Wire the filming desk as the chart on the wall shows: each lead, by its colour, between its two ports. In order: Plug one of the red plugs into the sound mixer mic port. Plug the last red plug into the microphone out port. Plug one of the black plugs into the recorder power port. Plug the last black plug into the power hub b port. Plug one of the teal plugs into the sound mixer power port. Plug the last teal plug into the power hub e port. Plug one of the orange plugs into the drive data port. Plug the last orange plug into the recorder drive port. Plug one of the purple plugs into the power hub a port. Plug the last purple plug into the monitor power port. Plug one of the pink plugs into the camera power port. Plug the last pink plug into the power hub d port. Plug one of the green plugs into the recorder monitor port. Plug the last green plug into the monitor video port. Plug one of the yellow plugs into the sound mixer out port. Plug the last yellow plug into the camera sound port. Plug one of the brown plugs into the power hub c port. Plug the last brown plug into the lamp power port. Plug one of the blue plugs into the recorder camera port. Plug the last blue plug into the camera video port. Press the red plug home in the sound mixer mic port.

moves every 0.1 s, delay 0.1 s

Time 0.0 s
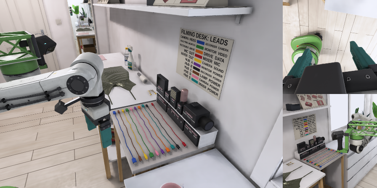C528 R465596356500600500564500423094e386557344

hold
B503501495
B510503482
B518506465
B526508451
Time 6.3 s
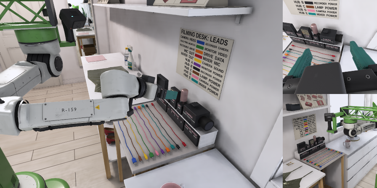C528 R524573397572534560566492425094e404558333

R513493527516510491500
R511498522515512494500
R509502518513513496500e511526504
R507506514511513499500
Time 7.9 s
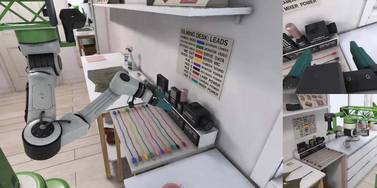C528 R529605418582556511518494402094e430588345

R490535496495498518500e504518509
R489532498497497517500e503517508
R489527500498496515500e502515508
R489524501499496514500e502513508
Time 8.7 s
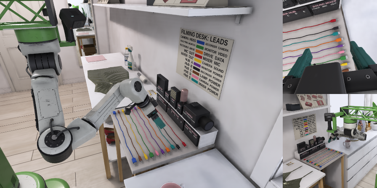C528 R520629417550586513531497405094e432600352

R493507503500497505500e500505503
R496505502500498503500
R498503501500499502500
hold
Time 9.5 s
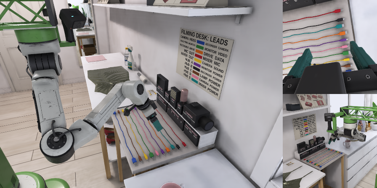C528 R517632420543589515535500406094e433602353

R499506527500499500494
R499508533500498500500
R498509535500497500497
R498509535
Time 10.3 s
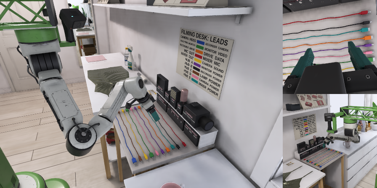C528 R516639447541589518540500408081e448609368

R498506528500498500500
R499504519
R499502511
R499501505
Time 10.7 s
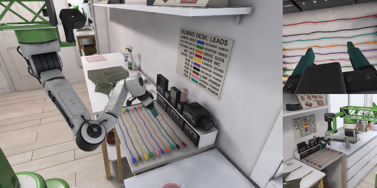C528 R516642457541589519542500409081e452610374

R500500502500500499503
hold
hold
hold
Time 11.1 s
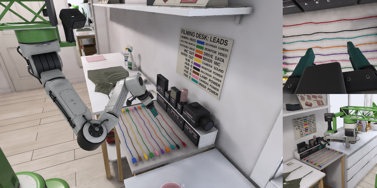C528 R516642458541589519542500409081e452611374

R500500500500500500496
hold
hold
hold
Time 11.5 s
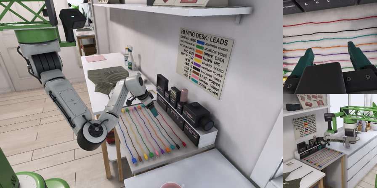C528 R516642458541589519542500409080e452611374

hold
R499500503500498500500
R498502508500495500494
R497504515500492500500
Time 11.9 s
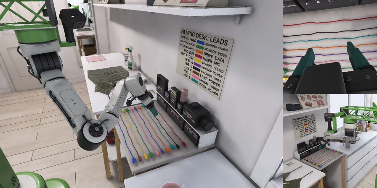C528 R516642460541589521545500411074e453611375

R496504522500490500496e510496507
R496505525500488500500
R495505526500487500495
R495506526500487500500
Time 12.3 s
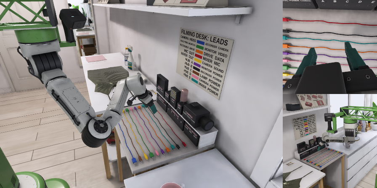C528 R514644470537589527560500420065e457609378

R495506527500487500495
R495507527500486500500
R495507526500486500496e512495512
R495506524501488500500
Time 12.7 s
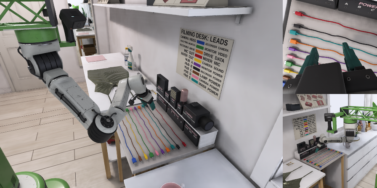C528 R512648482530589533575500434056e462608384

R495505520501490500500
R496503515500493500500
R498501509500495500500
R499501504
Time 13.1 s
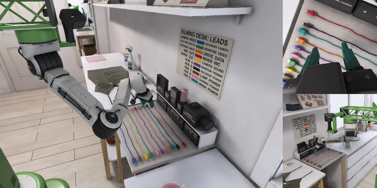C528 R511649489526589537582500443056e465607387

R499500501
hold
hold
R501500503500498500503
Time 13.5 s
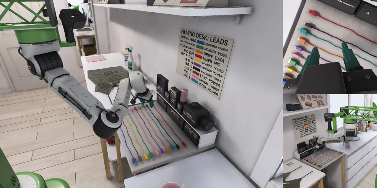C528 R511649489526589537582500443056e465607387

R502500507499495500495
R503501511499492500500
R504502515499488500492
R505503517499486500500e515485512
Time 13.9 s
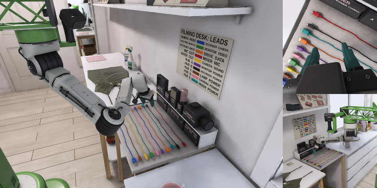C528 R512650493521590539588499453056e469605391

R505503519499485500489
R504504519499485499500
R504505518499485499496
R505505518499484499500
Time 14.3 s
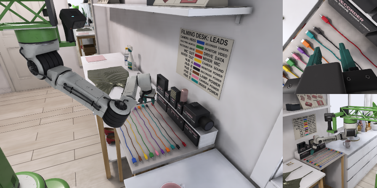C528 R514652501513590541597498474041e475599397

R505506518499484499497
R505506517500485499500
R505506517500485500496
R506507516500485499500
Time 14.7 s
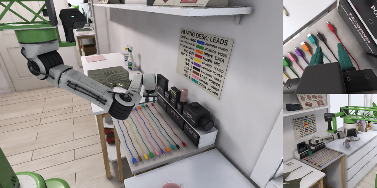C528 R516655509504591542600497497034e479595406

R505507516500485499497
R504509515500484499500
R504511515500484499500e506494523
R503511513500486499500
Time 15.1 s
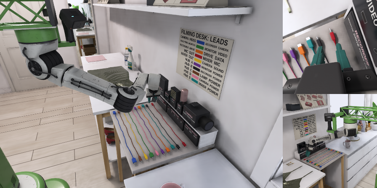C528 R519659516495591542598496521031e482593415

R503509511500489499497
R503507508500492499500
R502504504500495500500
R501501502
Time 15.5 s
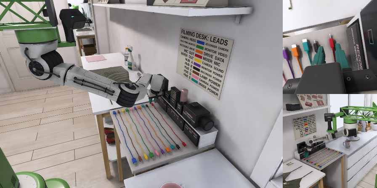C528 R520662519490591541594495533028e483593422

hold
hold
hold
R499502500
R499505501500500500503
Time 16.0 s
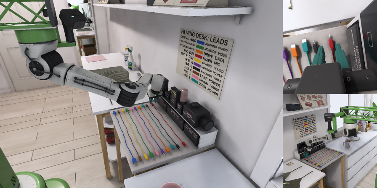C528 R520663519490591541594495533028e483593422

R499508503
R499510504500499499500
R499512504
R499511503500500500495
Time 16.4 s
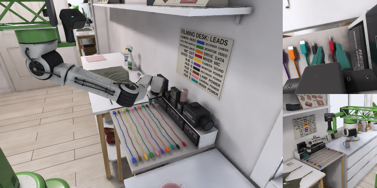C528 R519667521490591541594495534031e482595425

R499507503
R500504502
R500502501500500500505
hold
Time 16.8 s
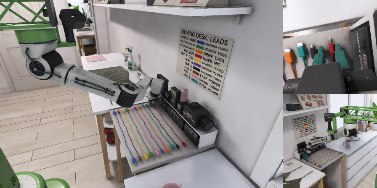C528 R519670522490591541594495534026e482596426

hold
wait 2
R500499500500500500475
hold
hold
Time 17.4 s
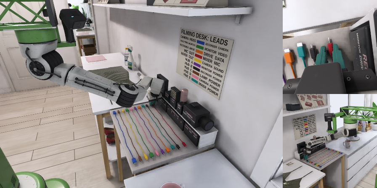C528 R519669522490591541594495534012e482596426

hold
hold
hold
R499493498500501500500e502494495
R499486496500503501500
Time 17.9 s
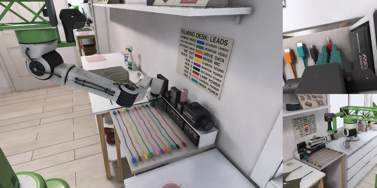C528 R519669522490591541594495534011e482595426

R500481494500506501500
R500482492500509502500
R501485490500512502500
R503490488499514501500
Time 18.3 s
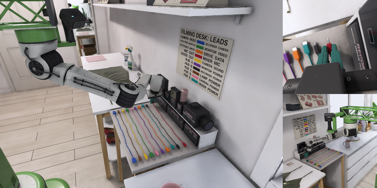C528 R520661518494590542598497521011e482593419

R504493487500515501500
R505494486500515502500e498501483
R506496485500515502500
R506497484500515501500
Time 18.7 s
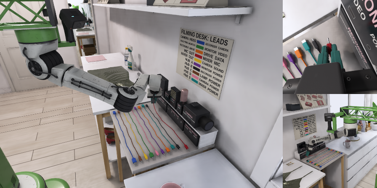C528 R522659512501591542600499499011e481594412

R507497483500516500500
R508496482500516500500
R508497481500516501500
R507498481500516501500e494504484
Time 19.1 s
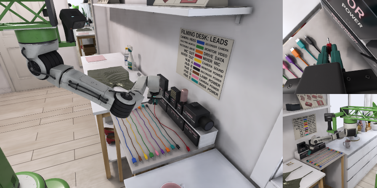C528 R525657504510591541597500475011e478597405

R506498481500516500500
R507498481500516500500
R508499481500517500500
R509499480500517500500
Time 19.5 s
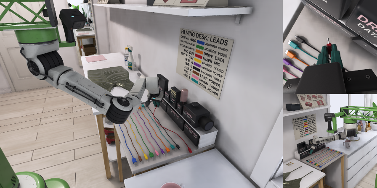C528 R528657496520591537588500452011e475600399

R509499479500517500500
R509498479499518500500e493505491
R509498479499518500500
R509499479500516500500
